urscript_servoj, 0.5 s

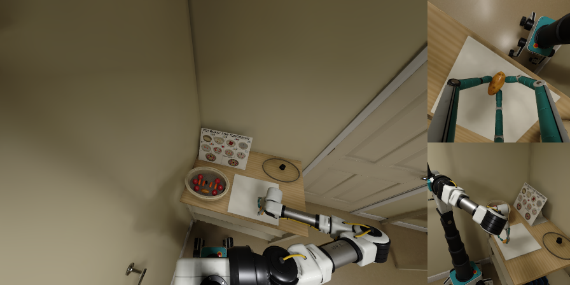R joints 64 80 -105 137 55 -67 -13, 325 -331 72, 1 0 -100, 20 98 0, 31, tips 0 -24 199, 18 11 199, -18 11 199. Torso joints 537. Base. Camera 46 -12 1195, 61 1 -79, 0 -100 -1
servoj([1.1211, 1.4025, -1.8336, 2.3982, 0.9551, -1.1768, -0.2334])
rq_move(209)
set_thumb([0.000, -0.024, 0.199])
set_index([0.018, 0.011, 0.199])
set_middle([-0.018, 0.011, 0.199])
set_torso([0.537])
set_base([0.000, 0.000, 0.0000])

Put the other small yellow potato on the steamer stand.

servoj([1.2620, 1.1662, -1.7229, 2.4227, 1.1334, -1.3919, -0.4667])
rq_move(232)
set_thumb([0.000, -0.017, 0.198])
set_index([0.017, 0.005, 0.197])
set_middle([-0.019, 0.007, 0.198])
set_base([0.000, 0.000, -0.0003])
